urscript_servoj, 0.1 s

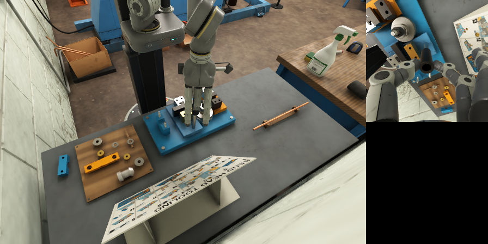R joints -38 30 -51 105 11 67 -14, 584 -17 230, 2 1 -100, 87 -50 1, 21, tips 0 -24 175, 30 95 176, 0 21 177, -30 100 175. Torso joints 840. Base. Camera 967 -287 729, -51 29 -81, 47 88 2
servoj([-0.6600, 0.5308, -0.8882, 1.8346, 0.1858, 1.1663, -0.2368])
rq_move(219)
set_thumb([0.000, -0.024, 0.175])
set_index([0.030, 0.095, 0.176])
set_middle([0.000, 0.021, 0.177])
set_ring([-0.030, 0.100, 0.175])
set_torso([0.840])
set_base([0.000, 0.000, 0.0000])

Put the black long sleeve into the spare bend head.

servoj([-0.6561, 0.5363, -0.8829, 1.8386, 0.1962, 1.1550, -0.2377])
rq_move(244)
set_thumb([0.000, -0.011, 0.170])
set_middle([0.000, 0.002, 0.170])
set_base([0.000, 0.000, -0.0003])
